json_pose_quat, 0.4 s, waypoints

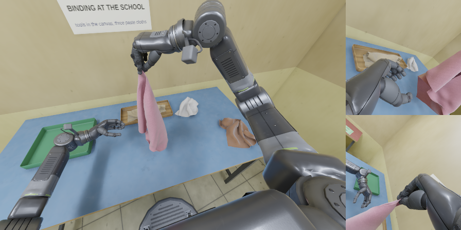R 448 -25 489, 36 35 -87, 33 82 46, 0, tips 12 43 125, 22 47 125, 3 51 126, -12 47 122, -28 50 110. L 500 139 166, -29 -92 -26, -95 30 0, 45, tips 15 -17 124, 21 -77 125, 4 -77 125, -13 -78 121, -27 -79 110. Base. Camera 71 -22 663, 66 -19 -73, -27 -96 0
{"right": {"position": [0.448, -0.025, 0.489], "rotation": [0.141, 0.206, 0.944, 0.215], "gripper": 0.000, "thumb": [0.012, 0.043, 0.125], "index": [0.022, 0.047, 0.125], "middle": [0.003, 0.051, 0.126], "ring": [-0.012, 0.047, 0.122], "little": [-0.028, 0.050, 0.110]}, "left": {"position": [0.500, 0.139, 0.166], "rotation": [0.493, 0.468, -0.640, 0.359], "gripper": 0.045, "thumb": [0.015, -0.017, 0.124], "index": [0.021, -0.077, 0.125], "middle": [0.004, -0.077, 0.125], "ring": [-0.013, -0.078, 0.121], "little": [-0.027, -0.079, 0.110]}, "base": [0.000, 0.000, 0.000]}

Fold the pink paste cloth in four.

{"right": {"position": [0.435, -0.028, 0.491], "rotation": [0.107, 0.076, 0.963, 0.234], "thumb": [0.017, 0.060, 0.119], "index": [0.020, 0.040, 0.121], "middle": [0.004, 0.046, 0.123], "little": [-0.028, 0.049, 0.110]}, "left": {"position": [0.496, 0.135, 0.166], "rotation": [0.500, 0.447, -0.663, 0.333], "thumb": [0.015, -0.016, 0.124], "ring": [-0.013, -0.077, 0.122], "little": [-0.028, -0.079, 0.109]}}
